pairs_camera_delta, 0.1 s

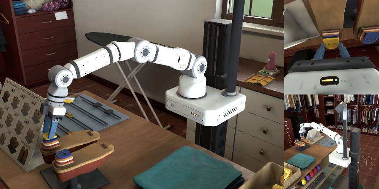R -354 145 1195, -26 94 21, 59 33 -74, 45. Base. Camera 806, -2 -91 -41

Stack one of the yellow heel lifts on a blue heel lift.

position x=+0 y=+5 z=+2 rotation rx=+0.1 ry=+0.0 rz=-0.1 grip=-10
